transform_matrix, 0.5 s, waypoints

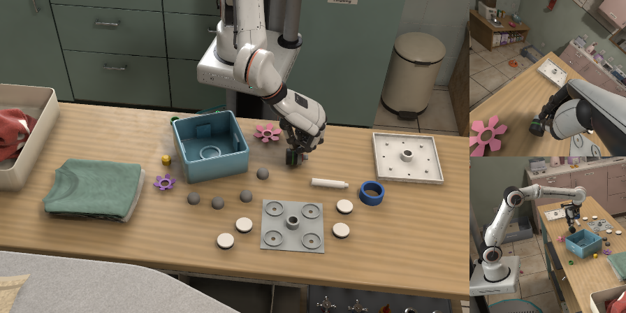R 566 333 67, 0 -4 -100, -27 96 -4, 0, tips 21 58 176, 34 72 178, 9 72 177, -15 59 86, -31 57 78. Camera 1607 500 1087, -66 -22 -72, -32 95 1
matrix: -0.962 -0.274 0.005 0.566 -0.274 0.961 -0.038 0.333 0.006 -0.038 -0.999 0.067; gripper: 0.000; thumb: 0.021 0.058 0.176; index: 0.034 0.072 0.178; middle: 0.009 0.072 0.177; ring: -0.015 0.059 0.086; little: -0.031 0.057 0.078

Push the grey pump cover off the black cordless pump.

matrix: -0.961 -0.276 0.010 0.566 -0.277 0.960 -0.036 0.332 0.001 -0.037 -0.999 0.050; thumb: 0.024 0.080 0.167; index: 0.031 0.062 0.173; middle: 0.008 0.062 0.172; ring: -0.015 0.059 0.085; little: -0.030 0.057 0.077
